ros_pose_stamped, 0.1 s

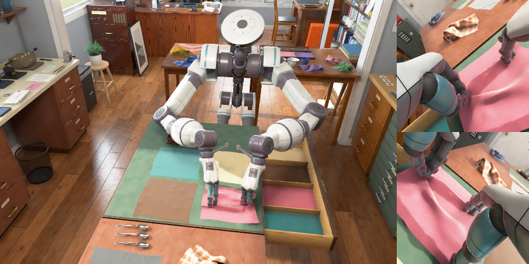R 928 -78 819, 1 0 -100, 98 19 1, 115, tips 21 -9 153, 30 125 155, 5 128 154. L 969 83 841, -2 0 -100, -98 17 2, 0, tips 22 -58 149, 29 -69 154, 6 -66 152. Base. Camera 1984 13 1849, -83 -12 -55, -14 99 0
right_pose: {position: {x: 0.9283, y: -0.0781, z: 0.8192}, orientation: {x: 0.636, y: 0.771, z: 0.003, w: 0.003}}
right_gripper: {position: 0.1149}
right_thumb: {thumb_x: 0.0215, thumb_y: -0.0091, thumb_z: 0.1530}
right_index: {index_x: 0.0299, index_y: 0.1245, index_z: 0.1545}
right_middle: {middle_x: 0.0053, middle_y: 0.1279, middle_z: 0.1544}
left_pose: {position: {x: 0.9688, y: 0.0834, z: 0.8413}, orientation: {x: 0.643, y: -0.766, z: -0.006, w: 0.005}}
left_gripper: {position: 0.0000}
left_thumb: {thumb_x: 0.0221, thumb_y: -0.0581, thumb_z: 0.1492}
left_index: {index_x: 0.0286, index_y: -0.0689, index_z: 0.1541}
left_middle: {middle_x: 0.0058, middle_y: -0.0660, middle_z: 0.1520}
base: {forward: 0.0000, left: 0.0000, turn_left: 0.000}

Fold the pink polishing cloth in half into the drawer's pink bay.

right_pose: {position: {x: 0.9287, y: -0.0783, z: 0.8175}, orientation: {x: 0.636, y: 0.772, z: 0.002, w: 0.002}}
right_gripper: {position: 0.1186}
right_thumb: {thumb_x: 0.0214, thumb_y: -0.0110, thumb_z: 0.1530}
right_index: {index_x: 0.0299, index_y: 0.1269, index_z: 0.1546}
right_middle: {middle_x: 0.0053, middle_y: 0.1323, middle_z: 0.1543}
left_pose: {position: {x: 0.9692, y: 0.0834, z: 0.8408}, orientation: {x: 0.643, y: -0.766, z: -0.006, w: 0.005}}
left_thumb: {thumb_x: 0.0257, thumb_y: -0.0830, thumb_z: 0.1361}
left_index: {index_x: 0.0291, index_y: -0.0460, index_z: 0.1437}
left_middle: {middle_x: 0.0065, middle_y: -0.0585, middle_z: 0.1486}
base: {forward: 0.0000, left: 0.0001, turn_left: 0.000}
